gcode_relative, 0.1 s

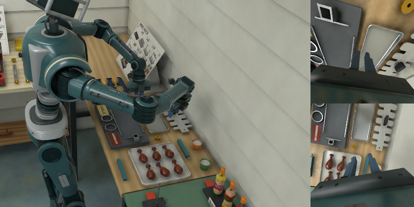R 517 -191 185, 0 37 -93, 91 38 15, 34. L 449 78 66, 0 -26 -97, 100 0 0, 15. Base. Camera -150 -1492 1209, 33 76 -56, 93 -34 9

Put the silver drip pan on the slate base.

T1 G91 G1 X6.7 Y-17.2 Z-20.9 A1.1 B1.9 C-4.0 S33.7
T2 G91 G1 X-0.6 Y0.1 Z-0.3
